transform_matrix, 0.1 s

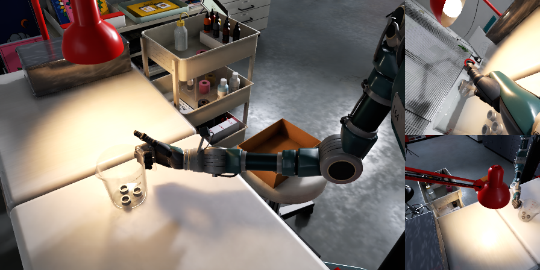R 646 -89 732, 69 73 2, 73 -69 0, 0, tips 65 95 79, 22 50 69, 5 50 69, -12 47 69, -29 47 72. Camera 366 511 1387, 12 -75 -65, -99 -17 1
matrix: -0.015 0.727 0.687 0.646 -0.014 -0.687 0.726 -0.089 1.000 0.001 0.020 0.732; gripper: 0.000; thumb: 0.065 0.095 0.079; index: 0.022 0.050 0.069; middle: 0.005 0.050 0.069; ring: -0.012 0.047 0.069; little: -0.029 0.047 0.072

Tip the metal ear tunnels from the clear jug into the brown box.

matrix: -0.075 0.731 0.678 0.630 -0.022 -0.681 0.732 -0.106 0.997 0.040 0.067 0.763; thumb: 0.064 0.096 0.079; index: 0.023 0.050 0.067; middle: 0.005 0.050 0.066; ring: -0.012 0.047 0.068; little: -0.029 0.047 0.071
